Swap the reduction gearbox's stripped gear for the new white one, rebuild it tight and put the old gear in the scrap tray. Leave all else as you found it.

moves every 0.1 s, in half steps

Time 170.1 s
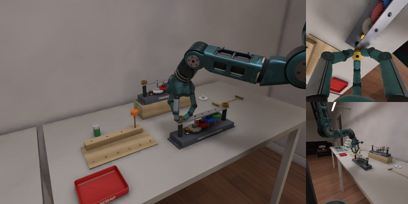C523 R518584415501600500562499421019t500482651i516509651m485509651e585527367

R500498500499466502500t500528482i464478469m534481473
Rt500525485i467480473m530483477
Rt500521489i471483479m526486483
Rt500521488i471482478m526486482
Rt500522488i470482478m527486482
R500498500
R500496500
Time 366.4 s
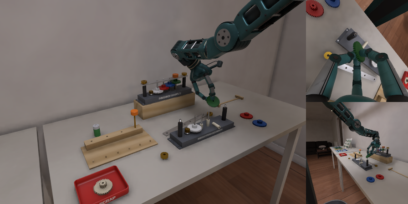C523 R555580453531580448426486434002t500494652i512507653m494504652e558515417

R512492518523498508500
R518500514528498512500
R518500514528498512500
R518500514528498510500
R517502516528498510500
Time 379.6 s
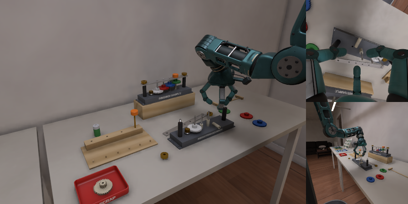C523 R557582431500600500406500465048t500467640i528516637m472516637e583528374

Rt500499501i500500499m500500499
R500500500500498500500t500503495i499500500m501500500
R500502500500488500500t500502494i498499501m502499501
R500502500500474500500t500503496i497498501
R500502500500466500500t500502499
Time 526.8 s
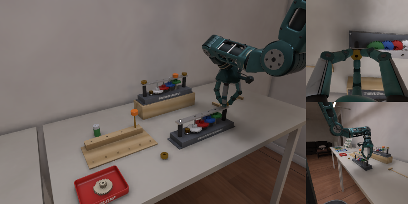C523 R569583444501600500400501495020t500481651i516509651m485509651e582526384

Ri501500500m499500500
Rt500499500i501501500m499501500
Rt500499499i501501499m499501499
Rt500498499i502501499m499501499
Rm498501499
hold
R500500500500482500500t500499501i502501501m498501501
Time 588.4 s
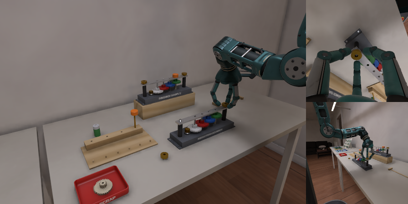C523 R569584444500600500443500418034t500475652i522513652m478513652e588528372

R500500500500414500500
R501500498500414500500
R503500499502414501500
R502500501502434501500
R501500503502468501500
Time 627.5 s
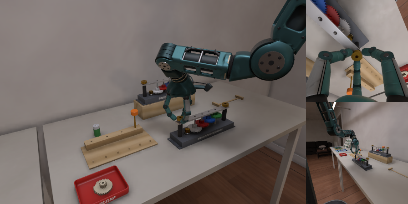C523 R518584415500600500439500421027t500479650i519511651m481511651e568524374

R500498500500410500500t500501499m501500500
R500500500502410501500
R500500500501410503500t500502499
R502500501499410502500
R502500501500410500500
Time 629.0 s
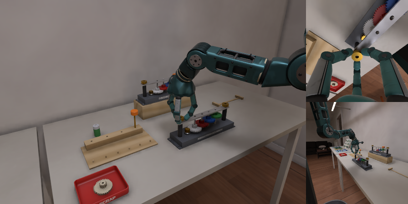C523 R519584415500600500560500420026t500480652i518510653m480512653e586529367

R498500499500554500500t500531481i464479470m538478471
R498500499501556498500t500529482i466480472m534480474
R501498498501556498500t500524486i469482477m528484480
R501498498500556500500t500522487i470482478m527485481
R501498498500556500500t500523486i469482476m528484480
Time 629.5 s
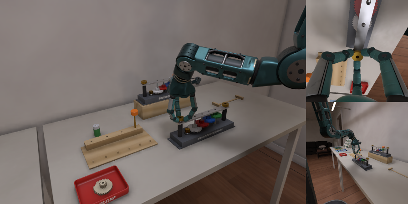C523 R518584415500600500517500402020t500483651i516509651m484509651e581528369

R501498498500558500500t500526484i466480473m531482476
R501498498500556500500t500529482i463478469m534481473
R501498498500556500500t500530481i462478467m535480471
R501498498500556500500
R499498497498556499500t500529481i463478468m535481472
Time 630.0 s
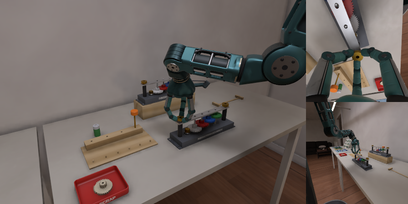C523 R518584415500600500460500408019t500483651i516509651m484509650e573526372

R499498497498556499500i463478469
R499498497500556500500
R499498497500556500500t500528482i463478469m534481473
R499498497500552500500
R499498497498532499500
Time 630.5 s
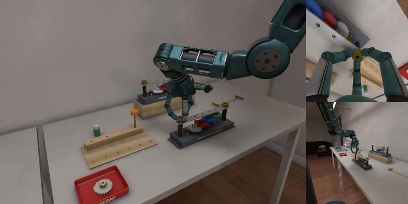C523 R519584415500600501421501439019t500483651i516509651m484509651e565523376

R499498497498512499500
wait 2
Rt500522488i471482479m527485482
Rt500508496i489493494m510495495
Rt500499500i500500501m500500501
Rt500499500i501500500m499500500
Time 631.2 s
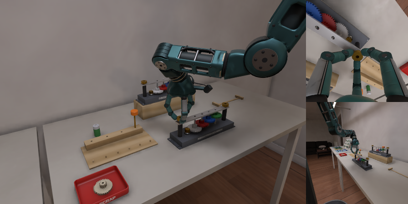C523 R519584415501600500420501440023t500481652i518510652m483510652e564523377

Rt500499500i501501500m499501500
Rt500499499i501501499m499501499
Rt500498499i502501499m498501499
hold
R500500500500494500500
R500500500500462500500m501500500
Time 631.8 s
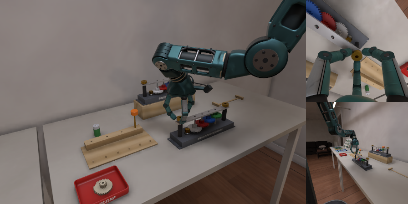C523 R518584415501600500423500436029t500478651i520512651m480511651e564523376

R500500500499428502500i501501500m500500501
R500498500499412502500t500498501i502501501m499501501
R502498501502410501500t500497501m498501501
R502500501502410501500t500497501m498501501
R500500500500410500500m498501501
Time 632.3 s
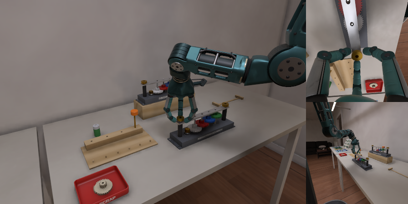C523 R518584415501600500494500400033t500475652i522512652m479512652e576527371

R500500500500410500500
R500500500499410502500
R502500501501412503500
R502500501501416503500
R501500503502448501500
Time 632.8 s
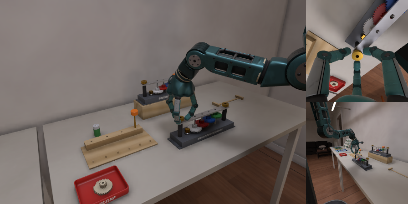C523 R518584415500600500567500425034t500475652i522512652m478513652e586529367

R501500503502482501500
hold
Rt500502500i498499500m502499500
Rt500504500i496498500m504497500
hold
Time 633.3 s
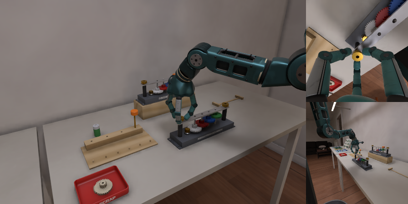C523 R518584415500600501569501427030t500476652i520512652m480512653e586529367

Rt500504500i496498500m504497500
Rt500504501i497498500m501500500
Rt500499500i499499499m502499499
Rt500508496i487493493m514492493
Rt500517490i477487485m525486484
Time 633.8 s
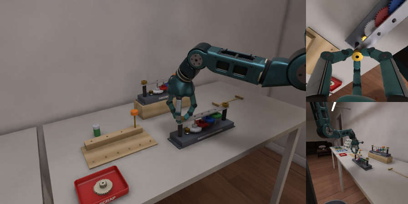C523 R518584415500600500569500427022t500481651i517510652m483510652e586529367

R500500500500502500500i477487486m524486485
R500498500500522500500t500521489i471483480m530483479
R500498500498544499500t500522487i469482477m532482477
R500498500500556500500t500523487i468482476m532482476
R500498500500556500500t500522487m531482477
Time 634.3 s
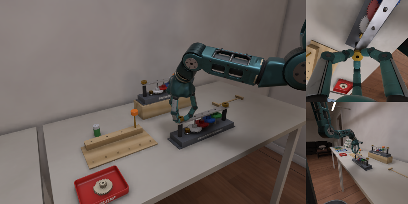C523 R518584415500600500547500412020t500483650i517510651m484509651e584528368

R500498500500556500500
R501498498500556500500i469482477
R501498498500556500500
R501498498500556500500t500523486i467481474m532482475
R501498498501556498500t500523487i467481475m532482476
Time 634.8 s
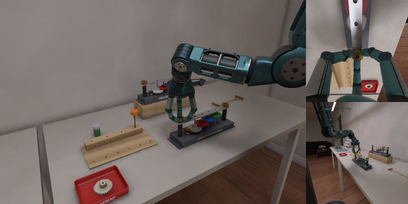C523 R518584415500600500490500400020t500483650i517510651m484509651e578527370

R501498498501556498500t500521488i468482477m531483478
R501498498500556500500m531483477
R501498498500556500500t500525485i465480472m534481473
R501498498498556499500t500523486i467481474m532482475
R501498498498556499500t500526484i463479470m536480471
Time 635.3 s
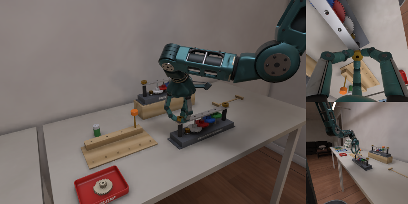C523 R518584415500600500441500419020t500483650i517510651m484509651e569525373

R501498498500556500500t500529481i461477465m539479466
R499498497500552500500t500531479i459476462m540478463
R499498497500532500500t500526484i463479469m536481470
Rt500524485i465480472m534482473
Rt500527483i462478467m537480469
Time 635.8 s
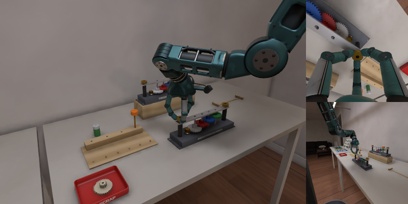C523 R518584415500600501420500440019t500483650i517510651m485509651e564523376

Rt500530480i459476462m540478464
Rt500524486i467481474m533483475
Rt500508496i487493494m512493494
Rt500499500i500500501m499500500
Rt500499500i501500500
Rt500499500i501501500m499501500
Rt500499499i502501499m499501499
Rt500499499
Rt500499499
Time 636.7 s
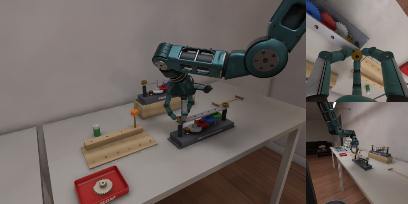C523 R518584415500600500420500440027t500479651i519511651m482511651e564523376

R501498498500494500500
R500500500500464500500
R500500500500430500500
R502500501500412500500
R502498501500410500500
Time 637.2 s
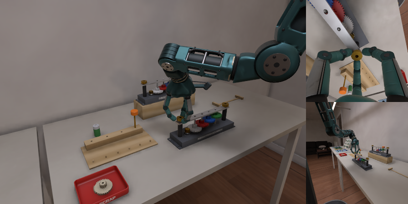C523 R518584415500600500453500411028t500478650i520512651m481511651e570525373

R502500501500410500500t500501500
R500500500500410500500
R500500500501410503500
R500500500499410502500m499501500
R502500501500412500500t500499501i501500501m498501501
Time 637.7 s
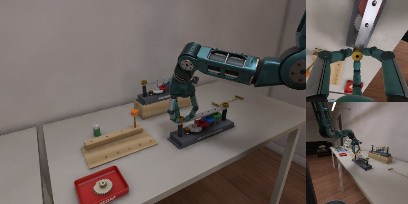C523 R518584415501600499536499407028t500479650i520512651m481511651e583528368

R502500501502418501500
R500500500501448503500t500499501
R500500500499480502500t500498501i501500500m498501500
R499500502500496500500t500497501m498501500
Rt500500501i498499500m502499500
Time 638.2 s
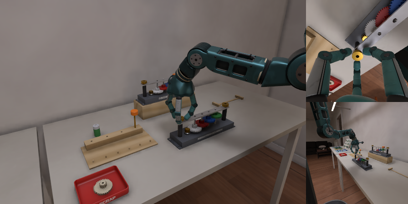C523 R518584415500600500569500428032t500476652i521512652m479512652e586529367

Rt500503501i496498501
Ri496498500m503498500
Rt500505500i496497500m503498500
Ri500500499m504498501
Rt500504498i494496497m505497498
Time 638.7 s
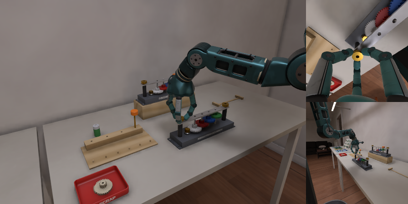C523 R518584415500600500569500428025t500481653i519511653m482511653e586529367

R500500500t500511494i483490490m515491491
Rt500514493i479488489m518490489
R500500500500504500500t500515492i478487487m519489488
R500498500500524500500t500517490i475485484m523487485
R500498500500544500500t500518491
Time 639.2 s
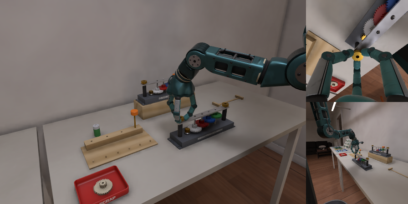C523 R518584415500600500560500420021t500483651i517510652m484509651e586529367

R503498499500554500500t500518490i474485483m524486484
R503498499500556500500t500519489i472484481m525486483
R501498498500556500500t500521488i470483479m527485481
R501498498500556500500t500522487i469482477m529484479
R501498498500556500500t500524485i466480474m531482476
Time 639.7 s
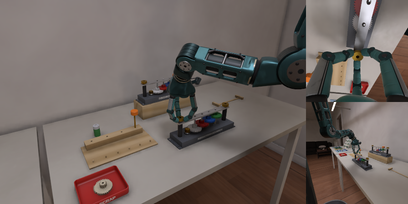C523 R518584415500600500512500401020t500483651i517510652m484509651e581528369

R502498496500558500500t500527483i463479470m534481473
R502498496500558500500
R502498496498556499500
R502498496498556499500
R502498496500556500500
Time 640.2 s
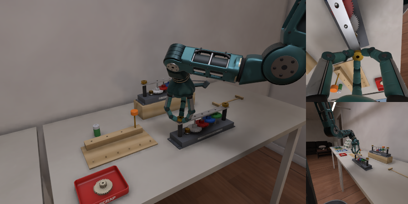C523 R518584415500600500460500409019t500484651i517510652m484509651e573526372

R500498496500556500500
R500498496498556499500
R500498496498556499500
R500498496498552499500
R500498496498532499500
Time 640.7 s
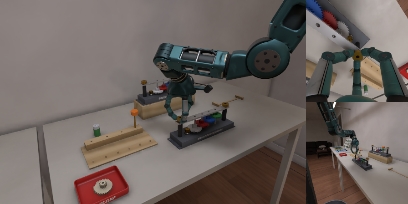C523 R519584415500600500421500439019t500484651i517510652m484509651e565523376

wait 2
Rt500520489i471483480m526486482
Rt500507497i489494495m510495495
Rt500499500i500500501m500500501
Rt500499500i501500500m499500500
Rt500499499i501501499m499500499
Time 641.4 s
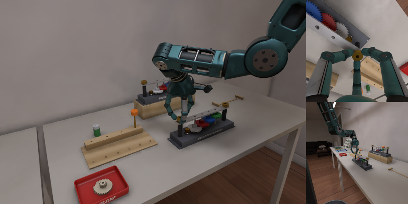C523 R519584415500600500420500440024t500481651i518511653m482510652e564523376

R499500497t500499499i502501499m499501499
R499500497500500500500t500498499i503501499m498501499
Ri502501500
R500500500500494500500
R500500500500462500500
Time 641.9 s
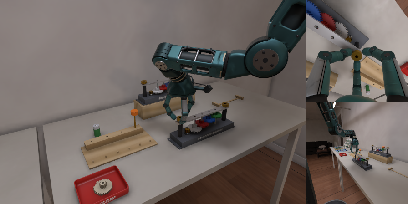C523 R518584415500600500421500439029t500478651i521512652m480511651e564523376

R500500500500428500500
R502500501500412500500
R502500501499410502500
R500500500499412502500t500501500
R500500500500412500500
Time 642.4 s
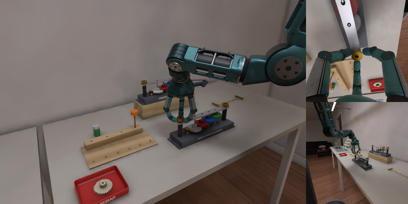C523 R518584415500600499485499401029t500478651i521512652m480512651e576527371

R500500500502410501500
R500500500501410503500t500499501m500500501
R502500501499410502500t500498501m499500501
R502500501500416500500
R501500503502448501500t500498501i501501501
